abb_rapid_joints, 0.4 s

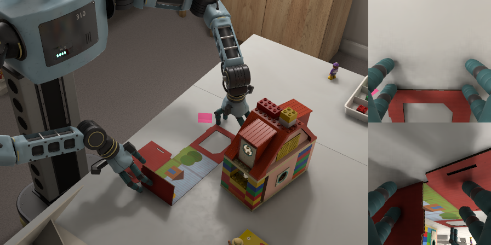R joints 59 48 -90 118 -136 48 111, 438 -49 31, 36 45 -82, -84 54 -7, 77, tips 19 -47 131, 19 47 131, -19 47 131, -19 -47 131. L joints 80 54 -103 86 -99 72 36, 502 327 15, 0 9 -100, 100 1 0, 84, tips 18 50 131, 19 -50 131, -19 -52 131, -19 52 131. Torso joints 637. Base. Camera 1145 -694 1111, -48 56 -67, 75 67 3
T_ROB_R: MoveAbsJ [58.6,48.5,-89.6,117.9,-135.7,47.6,111.2], vmax, fine, tool0;
T_ROB_R: g_MoveTo 77.4;
T_ROB_R: Set_thumb [18.6,-47.0,131.2];
T_ROB_R: Set_index [18.6,46.6,131.0];
T_ROB_R: Set_middle [-18.6,47.1,131.0];
T_ROB_R: Set_ring [-18.6,-46.9,131.0];
T_ROB_L: MoveAbsJ [80.5,53.6,-103.5,85.8,-98.8,71.5,35.7], vmax, fine, tool0;
T_ROB_L: g_MoveTo 84.3;
T_ROB_L: Set_thumb [18.4,50.5,130.9];
T_ROB_L: Set_index [18.6,-50.1,131.1];
T_ROB_L: Set_middle [-18.6,-51.7,131.1];
T_ROB_L: Set_ring [-18.6,51.5,130.8];
Set_torso [636.6];
Set_base [0.0,0.0,0.0];

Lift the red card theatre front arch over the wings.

T_ROB_R: MoveAbsJ [57.9,48.0,-90.0,117.6,-138.1,47.6,111.9], vmax, fine, tool0;
T_ROB_R: g_MoveTo 80.0;
T_ROB_R: Set_thumb [18.6,-47.4,130.6];
T_ROB_R: Set_index [18.6,49.3,131.5];
T_ROB_R: Set_ring [-18.6,-43.7,131.2];
T_ROB_L: MoveAbsJ [80.5,59.4,-98.3,86.6,-88.0,69.9,27.0], vmax, fine, tool0;
T_ROB_L: g_MoveTo 84.6;
T_ROB_L: Set_thumb [18.4,50.2,130.8];
T_ROB_L: Set_index [18.6,-50.4,131.0];
T_ROB_L: Set_middle [-18.6,-50.3,130.9];
T_ROB_L: Set_ring [-18.6,50.6,131.1];
